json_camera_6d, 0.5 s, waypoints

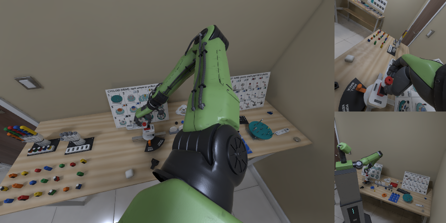R -138 73 673, -2 69 72, -100 5 -7, 31, tips 15 24 124, 24 70 125, 6 70 125, -10 40 65. Base. Head -58 50. Camera 757, 0 -64 -77
{"arm": {"position": [-0.138, 0.073, 0.673], "rotation": [0.083, 0.720, -0.689, -0.996, 0.049, -0.069], "gripper": 0.031, "thumb": [0.015, 0.024, 0.124], "index": [0.024, 0.070, 0.125], "middle": [0.006, 0.070, 0.125], "ring": [-0.010, 0.040, 0.065]}, "base": [0.000, 0.000, 0.000], "head": [-1.011, 0.873]}

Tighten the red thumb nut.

{"arm": {"position": [-0.139, 0.073, 0.672], "rotation": [0.559, 0.688, -0.462, -0.829, 0.469, -0.304], "gripper": 0.021, "thumb": [0.015, 0.028, 0.124], "index": [0.024, 0.065, 0.125], "middle": [0.006, 0.065, 0.125], "ring": [-0.010, 0.040, 0.065]}, "base": [0.000, 0.000, 0.000], "head": [-1.011, 0.873]}
